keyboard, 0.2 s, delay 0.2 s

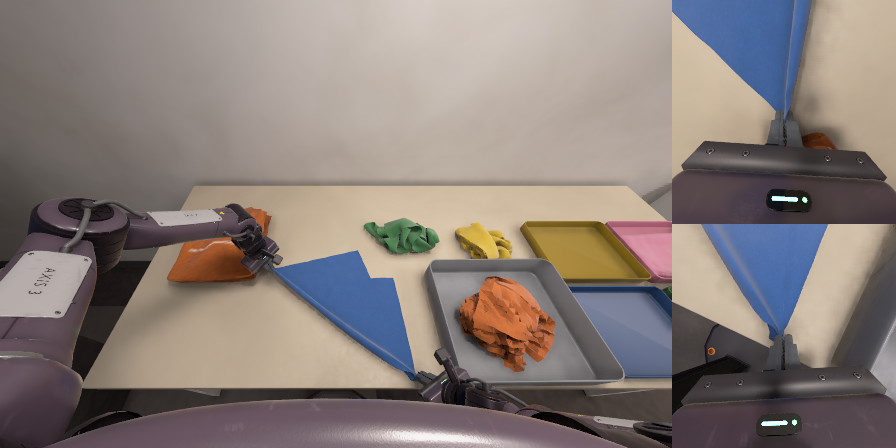R 224 729 91, -21 91 37, 87 0 49, 2. L -230 740 416, 8 99 8, -58 11 -81, 2. Base. Head 0 50. Camera 763, 0 77 64, 100 0 0

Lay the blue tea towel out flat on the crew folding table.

R> d4 r1 s4 z22 L> d1 r1 w3 z24
